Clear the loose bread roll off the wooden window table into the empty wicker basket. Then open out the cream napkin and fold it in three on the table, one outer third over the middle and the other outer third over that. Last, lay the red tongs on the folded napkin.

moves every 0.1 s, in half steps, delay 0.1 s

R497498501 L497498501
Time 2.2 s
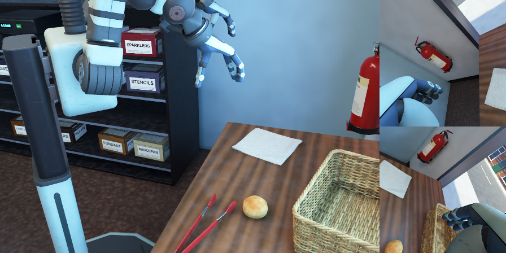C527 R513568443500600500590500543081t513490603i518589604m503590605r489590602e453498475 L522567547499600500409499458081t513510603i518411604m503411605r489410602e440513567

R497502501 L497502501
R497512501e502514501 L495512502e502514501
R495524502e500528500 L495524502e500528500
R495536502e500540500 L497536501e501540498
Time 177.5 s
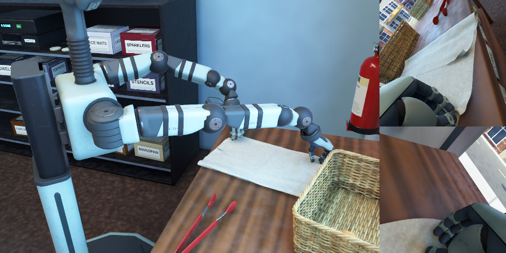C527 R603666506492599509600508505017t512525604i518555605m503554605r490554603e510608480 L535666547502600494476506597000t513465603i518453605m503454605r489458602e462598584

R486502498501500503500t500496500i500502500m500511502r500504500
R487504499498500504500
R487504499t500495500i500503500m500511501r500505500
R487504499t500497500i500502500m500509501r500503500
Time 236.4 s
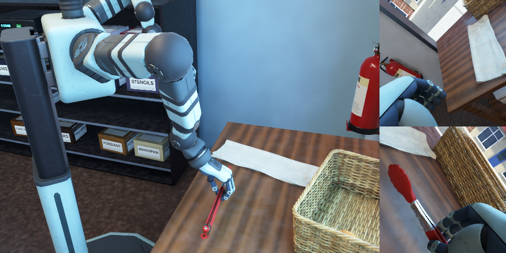C527 R518652448500600500599500484005t515533603i519551604m504550604r490550602e488545411 L486608554500600500400500500061t512498604i518424605m503424605r490424602e440529609

R538498557500464500500
R538496557500464500500
R538496557501466498500
R538496557501466498500e529500533
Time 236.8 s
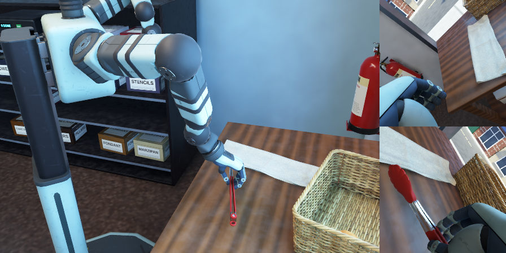C527 R527652461500600500599500511005t515533603i519551604m503550604r490550602e493546416 L486608554500600500400500500061t512498604i518424605m503424605r490424602e440529609

R538498557500466500500e531498538
R538498557500464500500t499524487m501490494
R538496557500464500500
R538496557501466498500
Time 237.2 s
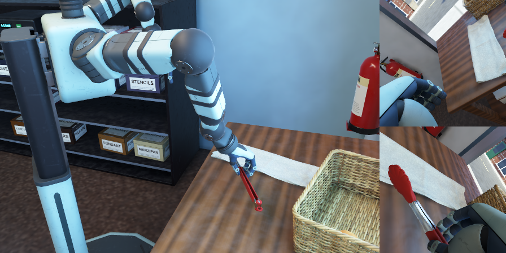C527 R534652472500600500594500534005t514533603i519551604m503550604r490550602e498545422 L486608554500600500400500500061t512498604i518424605m503424605r490424602e441529609

R538496557501466498500
R536496556500466500500
R538496557500466500500
R538498557500464500500
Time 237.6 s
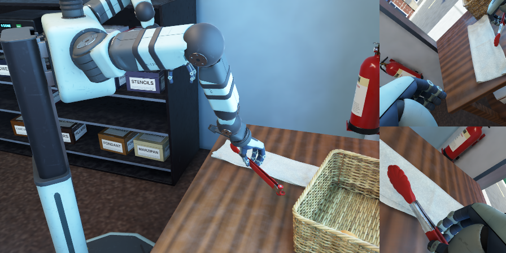C527 R544652486500600500580500560005t514533603i519550604m503550604r490550602e505545435 L486608554500600500400500500061t512498604i518424605m503424605r490424602e441529609

R537500554500466500500
R535502553501470498500
R531508547501474498500t499524488m501489494
R528516541500476500500
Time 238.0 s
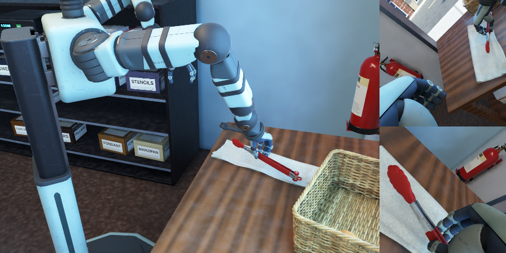C527 R551653496500600500565500576005t514533603i519550604m503550604r490550602e508547444 L486608554500600500400500500061t512498604i518424605m503424605r490424602e441529609

R524522535500482500500
R522524534501484498500i498485494
R514520526500488500500
hold
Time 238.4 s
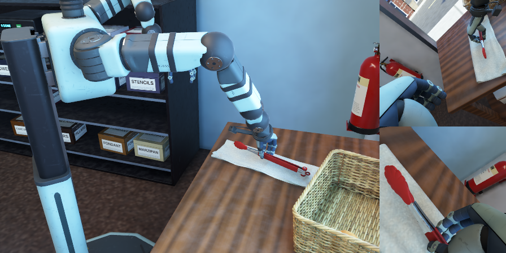C527 R556659504500600500554500584005t514532603i519550604m504550603r490550602e511554453 L486608554500600500400500500061t512498604i518424605m503424605r490424602e441529609

R499498502
hold
R498496499499500497500
hold
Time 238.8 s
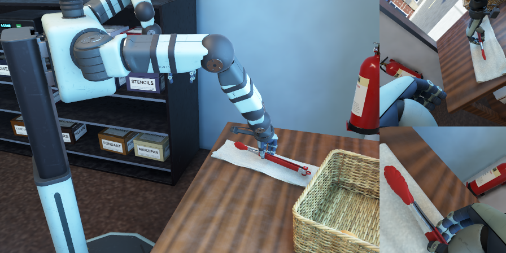C527 R557659505500600500553500585005t514532603i519550604m504550603r490550602e512555455 L486608554500600500400500500061t512498604i518424605m503424605r490424602e441529609

R497498501
R497502501
R496510500
R496514500t497519491i497490496m500490494
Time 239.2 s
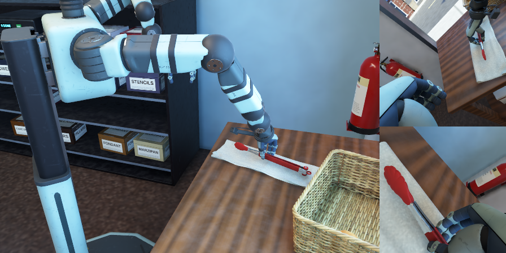C527 R557660505500600500553500585005t514532603i519550604m504550603r490550602e512556455 L486608554500600500400500500061t512498604i518424605m503424605r490424602e441529609

R498514499t496515493i498492497m500492495r500498499
R497510501t498508497i499496499m500496498r500499500
Rt501500500i501500500m500500501r500501500
Rm500501501
